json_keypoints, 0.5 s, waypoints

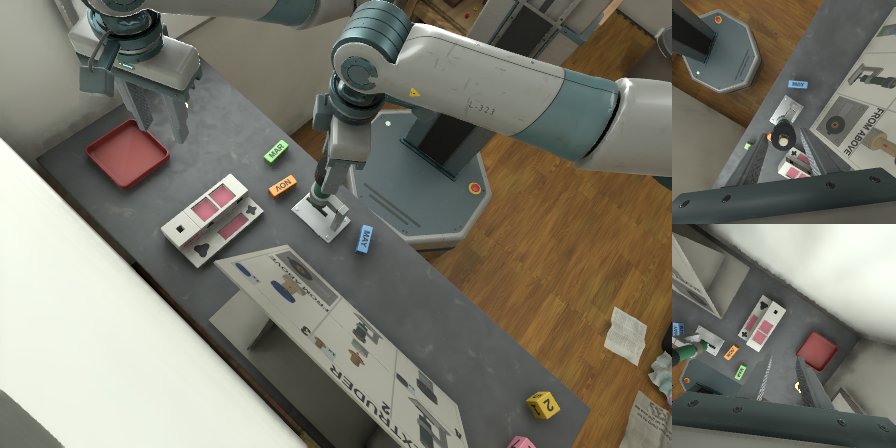R 729 -327 985, 0 0 -100, 34 -94 0, 44. L 600 -107 959, 0 0 -100, 81 59 0, 59. Camera 919 11 1543, -39 -8 -92, -59 78 18
{"right": {"points": [729.0, -326.9, 1105.2, 718.3, -296.4, 985.3, 740.2, -356.6, 985.1]}, "left": {"points": [600.1, -107.0, 1078.7, 631.8, -84.1, 958.6, 567.9, -130.5, 958.9]}}

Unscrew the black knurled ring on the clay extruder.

{"right": {"points": [729.2, -327.0, 1105.2, 718.8, -296.3, 985.3, 739.8, -356.8, 985.1]}, "left": {"points": [600.6, -107.4, 1064.5, 631.6, -86.1, 944.4, 568.8, -128.8, 944.7]}}
